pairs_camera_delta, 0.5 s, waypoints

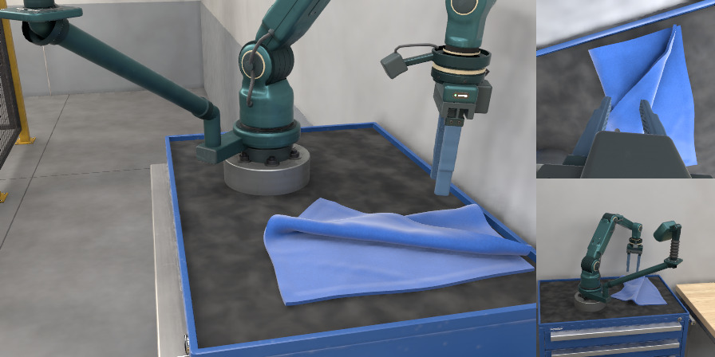R 232 -1 766, -2 90 43, -14 43 -89, 39. Camera 391, 0 -92 -39

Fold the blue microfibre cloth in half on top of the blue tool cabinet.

position x=-120 y=-7 z=+87 rotation rx=+1.9 ry=+21.9 rz=+19.5 grip=+5
